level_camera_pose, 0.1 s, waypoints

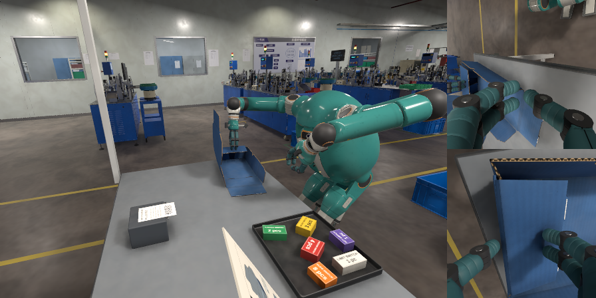R 37 415 1229, -5 98 -19, 17 -18 -97, 50, tips 0 -35 145, 12 33 146, -12 33 147. L 261 370 850, -18 71 68, 18 71 -68, 4, tips 0 11 146, 12 -10 147, -12 -10 147. Base. Camera 1304, -1 33 94, 100 3 0
R509604557495598481517482403050t500500500i500500500m500500500 L565593462482571568518571432004t500500500i500500500m500500500 B500500500

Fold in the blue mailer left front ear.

R509605559495598481520482404051t500499500i500502501 L565593462482571568518570431004t500500499i500501500 B505518486
